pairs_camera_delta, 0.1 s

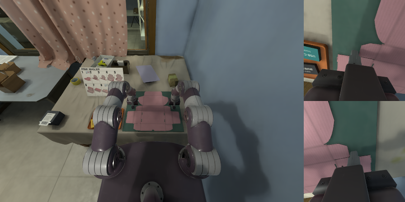R 203 61 978, 5 59 81, 100 -3 -4, 0. L -177 59 982, -6 58 81, 100 4 4, 0. Base. Head 0 54. Camera 1621, 0 -58 -82

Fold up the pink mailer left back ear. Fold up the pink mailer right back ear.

R: position x=+0 y=-2 z=+2 rotation rx=+0.8 ry=+0.2 rz=-0.2 | L: position x=+0 y=+1 z=+0 rotation rx=+0.2 ry=+0.2 rz=-0.1 | base forward=+0 left=+0 turn_left=+0.0 | head pan=-0.1 tilt=-0.1
